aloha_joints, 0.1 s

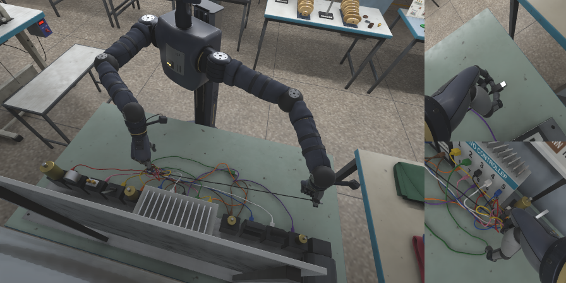R joints 88 -13 -89 64 -103 64 -139, 500 247 115, -22 -1 -98, 73 66 -17, 42, tips 16 7 118, 14 85 119, 6 43 74, -10 41 66, -22 40 59. L joints 96 102 -106 54 -100 84 -18, 183 852 59, 33 39 -86, 83 30 46, 5, tips 19 -33 106, 18 -60 108, 7 -45 63, -10 -43 55, -22 -42 51. Torso joints 650. Base. Camera 684 677 862, -46 -34 -82, -65 76 5
[1.672, 1.777, -1.858, 0.939, -1.742, 1.471, -0.322, 0.05, 0.019, -0.033, 0.106, 0.018, -0.060, 0.108, 0.007, -0.045, 0.063, -0.010, -0.043, 0.055, -0.022, -0.042, 0.051, 1.540, -0.235, -1.561, 1.113, -1.802, 1.120, -2.423, 0.44, 0.016, 0.007, 0.118, 0.014, 0.085, 0.119, 0.006, 0.043, 0.074, -0.010, 0.041, 0.066, -0.022, 0.040, 0.059, 0.650, 0.000, 0.000, 0.000]

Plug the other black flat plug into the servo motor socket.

[1.672, 1.776, -1.861, 0.932, -1.740, 1.468, -0.328, 0.00, 0.022, -0.051, 0.094, 0.022, -0.042, 0.097, 0.007, -0.045, 0.063, -0.010, -0.044, 0.055, -0.022, -0.041, 0.051, 1.541, -0.251, -1.564, 1.104, -1.805, 1.123, -2.408, 0.44, 0.016, 0.007, 0.118, 0.015, 0.084, 0.119, 0.006, 0.044, 0.074, -0.010, 0.041, 0.066, -0.022, 0.040, 0.059, 0.650, 0.000, 0.000, 0.000]
